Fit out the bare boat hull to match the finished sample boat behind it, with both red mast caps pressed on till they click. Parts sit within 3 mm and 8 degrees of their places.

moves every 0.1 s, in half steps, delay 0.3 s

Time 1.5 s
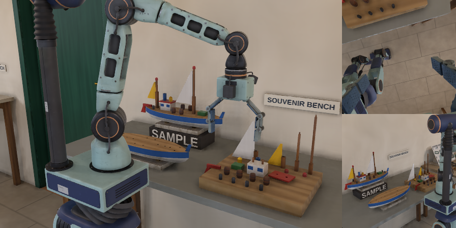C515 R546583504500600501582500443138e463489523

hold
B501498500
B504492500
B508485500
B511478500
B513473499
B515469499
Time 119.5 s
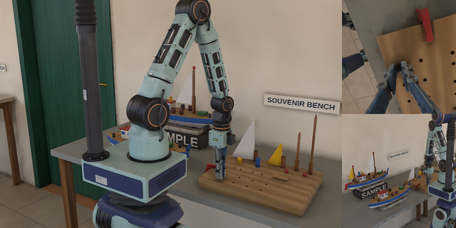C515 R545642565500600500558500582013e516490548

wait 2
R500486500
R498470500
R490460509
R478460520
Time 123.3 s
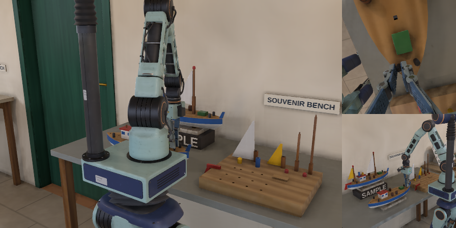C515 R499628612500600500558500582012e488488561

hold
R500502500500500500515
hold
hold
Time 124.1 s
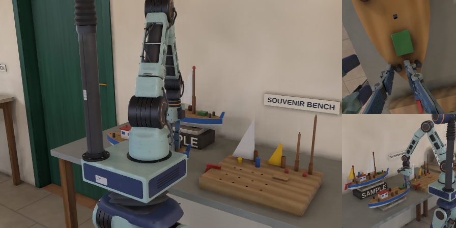C515 R499630612500600500558500582028e489488562

hold
R500484500
R502468500
R509454496
R518450491
R540460480
R564474467498500499500
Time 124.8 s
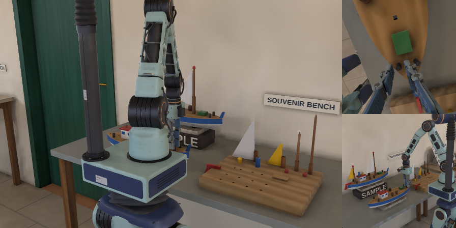C515 R500625612500600500558500582028e488486557

R580490459
R586498458498500499500
R588508455497500497500
R588516455
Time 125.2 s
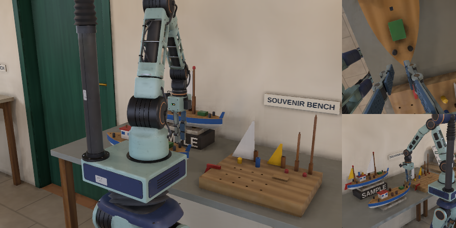C515 R510618607500600500558500582028e491483550

R586526456
R579536460499500496500
R556550469
R538558480
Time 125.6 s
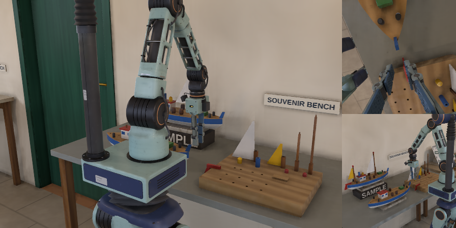C515 R529620597501600499558500582028e498484550

R520554491
R506540499500500498500
R500524500
R500510500
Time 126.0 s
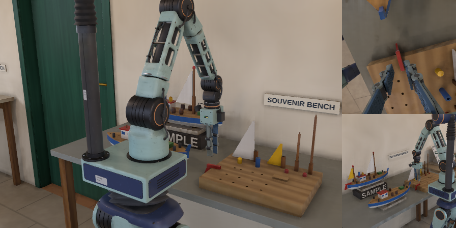C515 R541631591502600498558500582028e506489556

hold
R500500500
hold
hold
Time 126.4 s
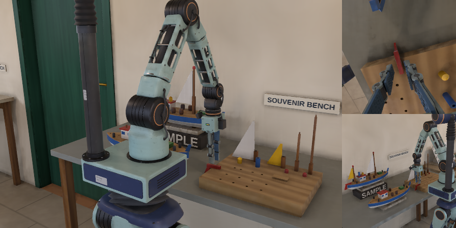C515 R541636591503600498558500582028e508491559

R500514502500498498500
R500526502
R500532502
R502528501
R502516500e502510516
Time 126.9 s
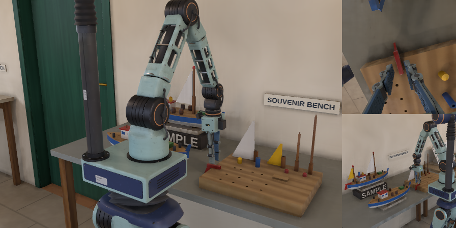C515 R541638591504600498557500582028e509492561

Re496504509
R498500500
R500500498500500500472
hold
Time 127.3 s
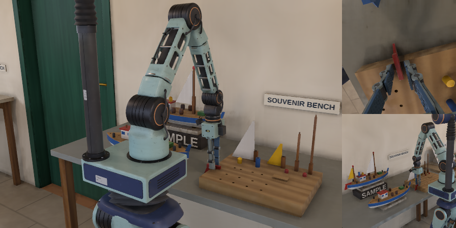C515 R541642591503600498557500582028e510495564

hold
hold
hold
hold
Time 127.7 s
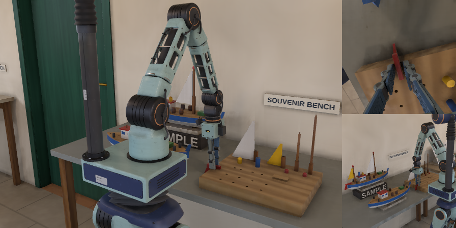C515 R541642591503600498557500582012e510495564

hold
hold
R500482500
R499466502
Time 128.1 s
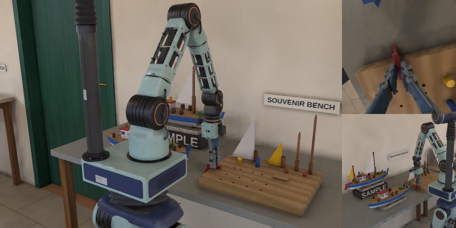C515 R541642591504600498557500582011e510495564

R497460513
R495464528
R485470553
R472474575
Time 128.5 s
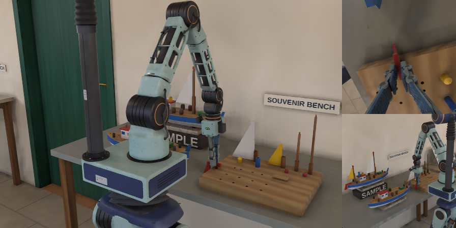C515 R541638592504600498557500582011e507492561

R462478588
R453478592500500502500
R446478590
R441480587
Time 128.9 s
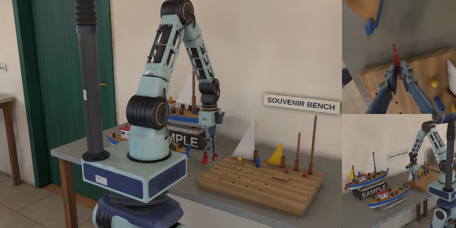C515 R537631604504600497557500582011e502492564

R437480586
R434482583502500501500
R431482579
R428482576
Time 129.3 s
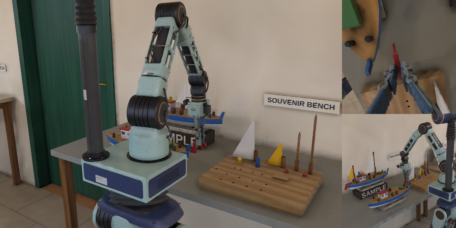C515 R525626624503600497557500582011e496494571

R423482573
R419482570e462518528
R416484567502500501500e462520528
R413484563e464522528
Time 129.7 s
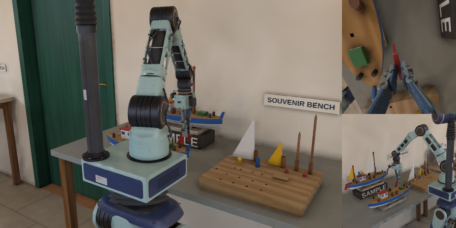C515 R510622641502600498557500582011e490498577

R412484561e465522525
R411484557500500502500e463524526
R408486552
R407486548503500503500
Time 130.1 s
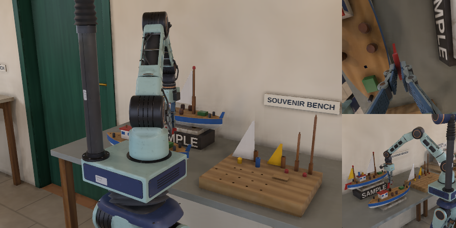C515 R491619655502600498557500582011e481503583

R402486545
R401486541
R400488538
R399490532
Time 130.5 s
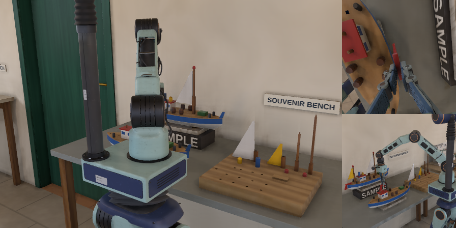C515 R471615667501600499557500582011e473509588

R393494527
R394498521500500502500
R394502514
R393508508503500503500
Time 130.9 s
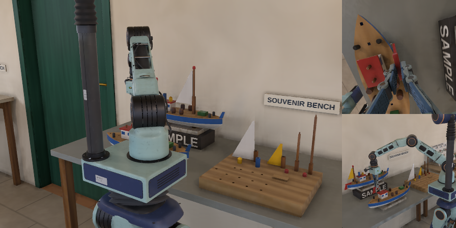C515 R449613674501600499557500582011e463517593

R401520500
R417530496
R448536497
R475536498
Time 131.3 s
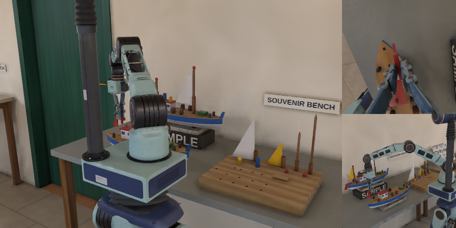C515 R426614677500600500557500582011e452526596

R494522500
R500512498
hold
hold
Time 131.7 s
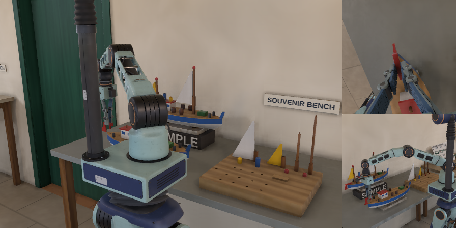C515 R416621676499600500557500582011e448531597

hold
R500506500
R500512502
R500514502
R500512502
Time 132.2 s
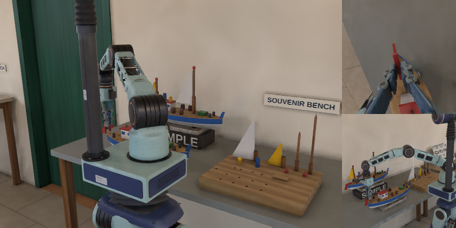C515 R416622676499600500557500582011e449531597

R500510500
R500508500
R500510500
R502512500
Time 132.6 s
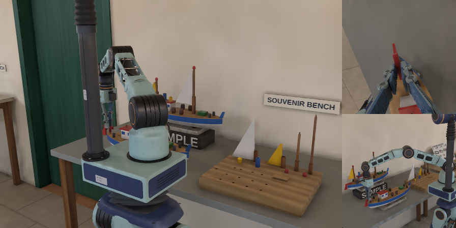C515 R416625676499600500557500582011e448532597

R500522500
R500530500
R500522500
hold
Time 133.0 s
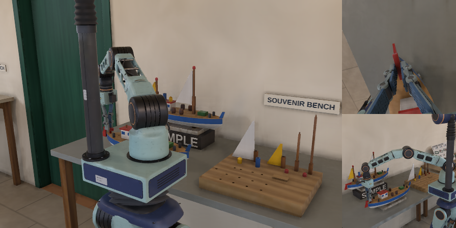C515 R416627676499600500557500582011e448533598

hold
R500504500500500500515
hold
hold
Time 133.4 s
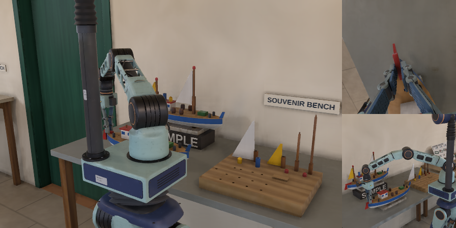C515 R416630676499600500557500582011e448535598

hold
hold
hold
hold
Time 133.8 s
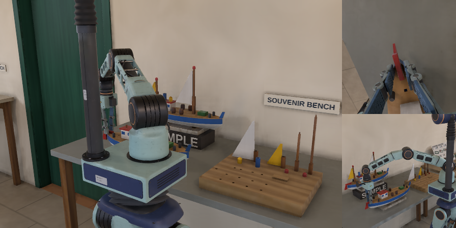C515 R416631676499600500557500582026e448535598

hold
R500480500
R502458500
R511432495500498500500
R525420485e511446477
R547422472500494500500
R565438457498492500500
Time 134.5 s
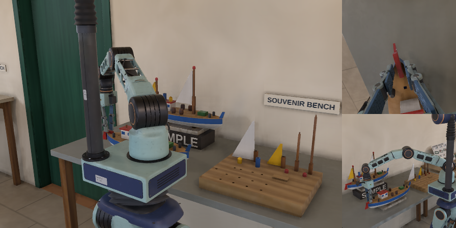C515 R416625676499600500557500582026e449530597

R584456448498492499500
R591472444498492499505
R591484442500490500500
R591492442500490500503
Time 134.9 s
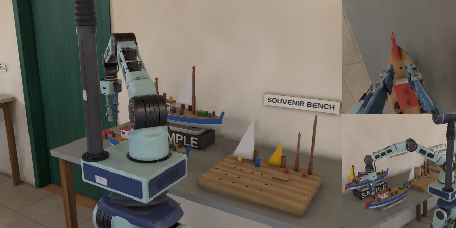C515 R428610669499600501553500585026e457512588

R591496442498492499500
R593500442498492499500
R593502442498490499500
R593504442498490499500
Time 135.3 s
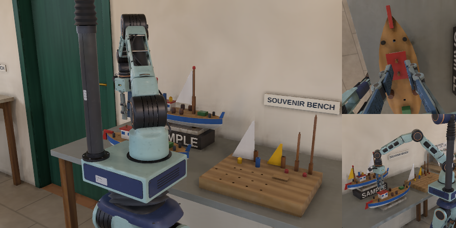C515 R448607657499600501547500588029e467498577

R593506442498490499500
R593508442500492500503
R594510441500492500500e528478464
R595510443498492499504
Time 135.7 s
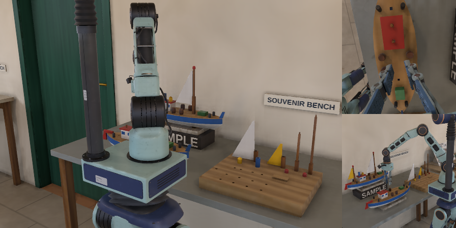C515 R468607644499600500541500591029e477491568

R595512445498490499500
R596514447500490498500
R598514446500492500500
R595514445500492500500
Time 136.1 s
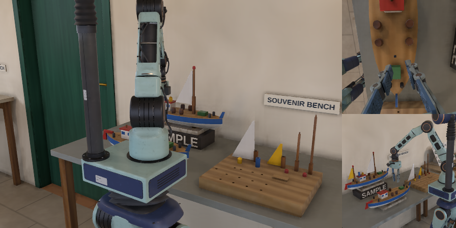C515 R488609631499600500535500594033e483487560

R594514449500490498506
R597514451500490498504
R601516450498492499500
R601518450498492499500
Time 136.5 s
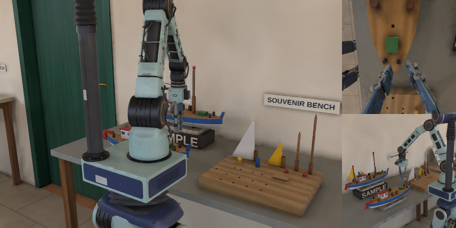C515 R509613619498600501528500596035e490485555

R599518452500492498500
R598518457500492500500
R599518461500490500500e541514508
R602518462500490498500
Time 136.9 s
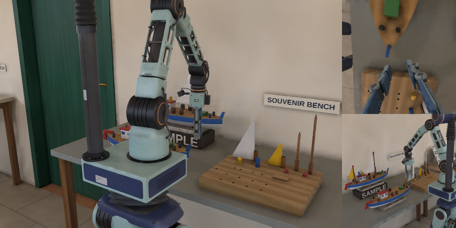C515 R531616608499600500521500598037e499486554

R602518464500492498500
R603520466500492498500
R604522470500492498500
R605522474500492498500
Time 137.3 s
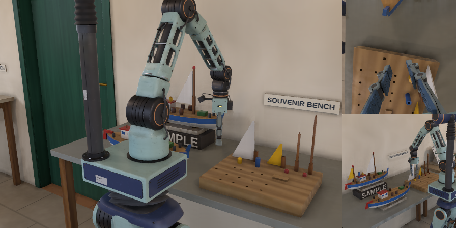C515 R552620600499600500515500599037e510490555

R601524483
R593526491
R568526499
R540524502501500498500
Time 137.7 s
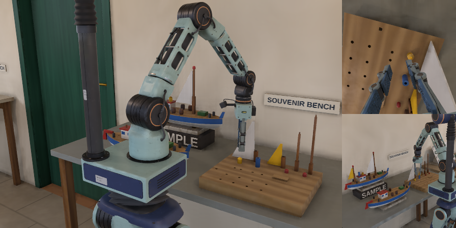C515 R575625593498600499509501600037e524498557

R516516504
R504508501
R500504500
hold
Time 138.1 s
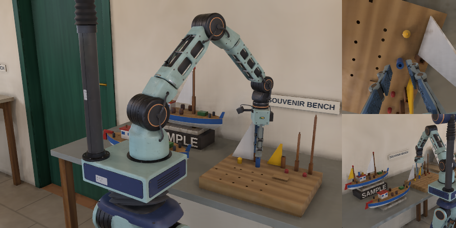C515 R588630593498600500509501600037e531504558

hold
hold
R498514500
R496530501
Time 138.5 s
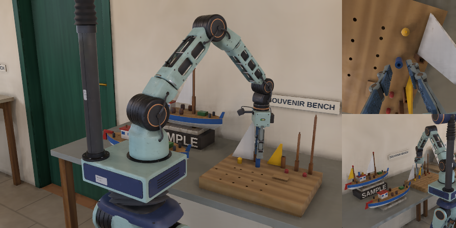C515 R588631593499600500509500600037e531504558

R498536500
R500532500
R500518502
hold
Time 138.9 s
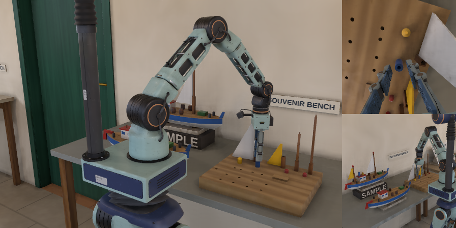C515 R587636593499600500509500600037e533506559

hold
R500500500500500500472
hold
hold
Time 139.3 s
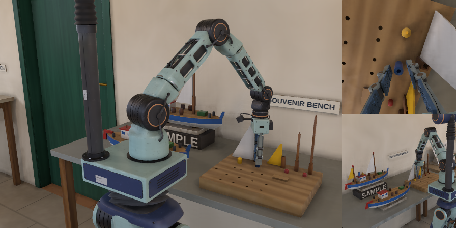C515 R588638593499600500509500600037e534508560

hold
hold
hold
hold
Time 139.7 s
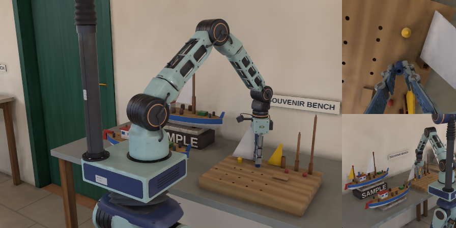C515 R588639593499600500509500600019e534508560

hold
R496482499e488490501
R490462501e477478498
R465448509500502500500
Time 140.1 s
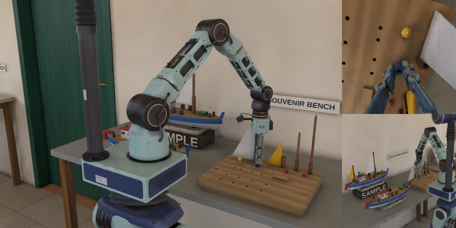C515 R588639593499600500509500600018e534508560

R440444517500506500500
R420448524498508500500
R406456530499510502500
R403466533499512502500
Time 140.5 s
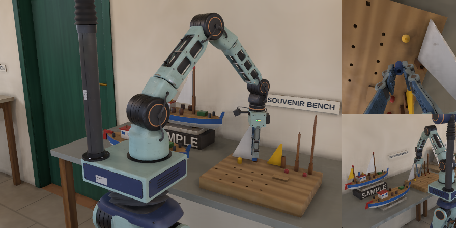C515 R581629595500600500511500599018e526500559

R404470537500512502500
R403474539500510502500
R403476541499510502500
R401476541499512502500
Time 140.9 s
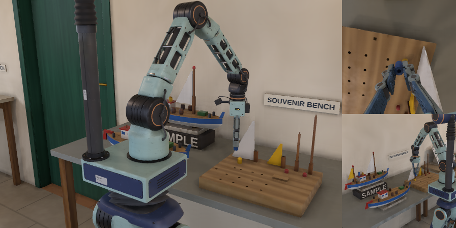C515 R560620602500600500519500598018e512492558

R401478541500512502500
R402478543500510500500
R404480543500510500500e452492504
R402482545500510502500
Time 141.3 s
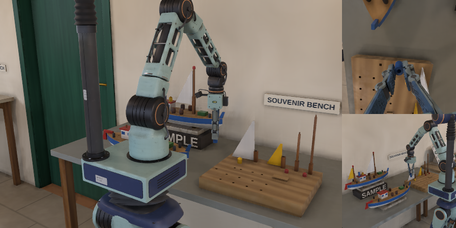C515 R539615611499600500527500596018e501488557

R402480545500510502500
R406480544500510502500
R405482547500512502500
R405484547500512500500
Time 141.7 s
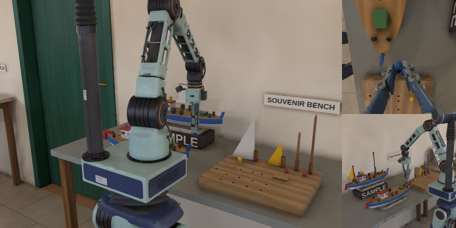C515 R517611621499600500535500594018e491486557

R403484549500510500500
R403484549500510502500
R406484551500510502500
R403484549500510502500
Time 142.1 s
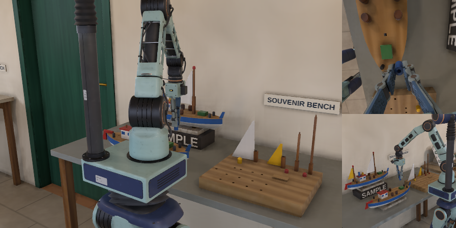C515 R496607631500600500543500591018e484487560

R405486549500512500500
R405484549500512500500e460518529
R403486547500510502500e458520529
R401486548502510501500
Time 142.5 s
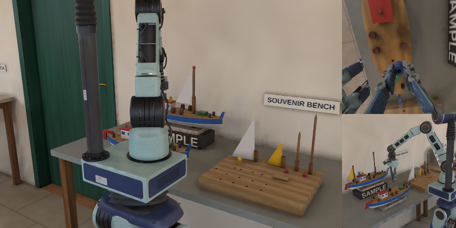C515 R476603642499600500550500587018e477490566

R403488547502510501500
R408492546
R421500538500502500500
R443508527
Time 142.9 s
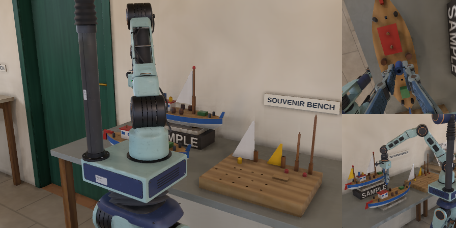C515 R454600653499600500557500582018e468495573

R467516517
R487512505
R498508500
hold
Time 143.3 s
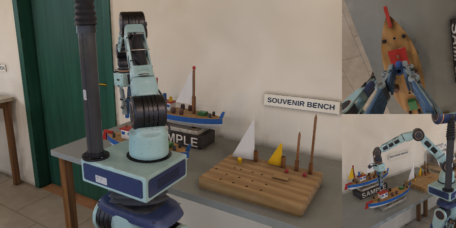C515 R441602659500600500558500582018e462501579

hold
hold
R500510502
R500520502
R500526502
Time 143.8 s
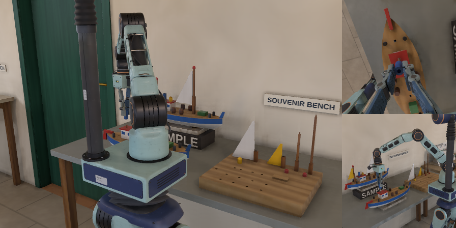C515 R441603659499600500557500582018e462501579

R500524500
R500520500
R500516500
R500510500
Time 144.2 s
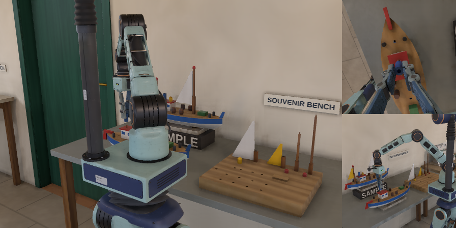C515 R441607659499600500557500582018e462503581

R500508500
R500508500
R500512500
R500516500
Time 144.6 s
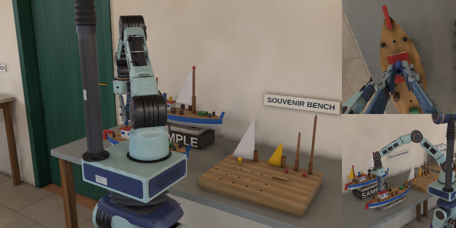C515 R441610659499600500557500582018e462504582

R500520500
R500514500
hold
hold
